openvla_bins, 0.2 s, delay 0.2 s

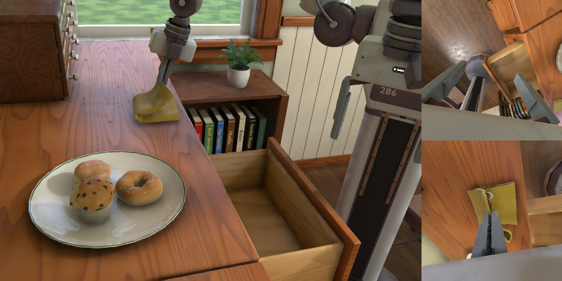R -135 -147 1009, -33 84 43, 92 18 35, 3. L 240 0 542, -6 86 51, -87 -29 39, 104. Camera 1369, 6 -86 -51

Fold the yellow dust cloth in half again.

128 128 128 128 128 128 1 128 128 128 128 128 128 255
